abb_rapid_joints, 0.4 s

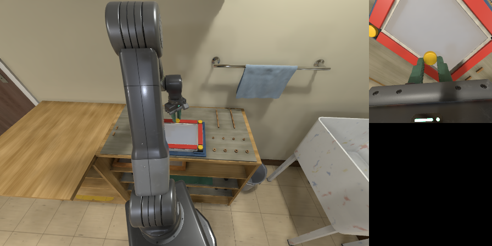R joints 18 37 93 -1 50 -38, 479 -209 903, -1 0 -100, -34 94 0, 24. Torso joints 443. Base. Camera -94 -31 1486, 65 -26 -72, -37 -93 0
MoveAbsJ [18.3,37.2,92.9,-0.5,50.2,-37.8], vmax, fine, tool0;
g_MoveTo 24.5;
Set_torso [443.4];
Set_base [0.0,0.0,0.0];

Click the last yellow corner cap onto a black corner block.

MoveAbsJ [8.6,43.7,83.1,0.1,53.4,-28.5], vmax, fine, tool0;
g_MoveTo 0.0;
Set_base [0.1,0.0,0.0];
